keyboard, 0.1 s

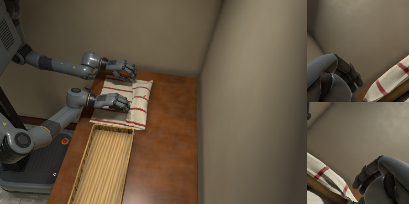R -69 885 684, 70 71 -5, 71 -70 -5, 24, tips 17 26 124, 25 67 124, 6 67 125, -14 67 121. L -49 874 869, 70 71 -10, -70 71 11, 24, tips 17 -26 123, 25 -67 124, 6 -67 125, -14 -67 121. Base. Camera 943, 6 77 63, 100 -8 0

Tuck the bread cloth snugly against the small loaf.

R> a1 r6 L> r11 w1 q1
